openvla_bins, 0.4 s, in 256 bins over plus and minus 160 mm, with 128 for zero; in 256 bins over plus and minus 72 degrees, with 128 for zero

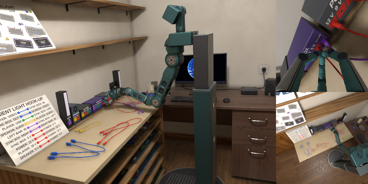R -270 90 1949, -64 62 45, 68 73 -4, 1, tips 0 -8 153, 8 5 149, -8 4 149. Base. Camera 1426, -9 -96 -25

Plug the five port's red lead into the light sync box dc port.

123 129 130 128 128 128 2 128 129 128 128 128 128 128 128 128 128 128 128
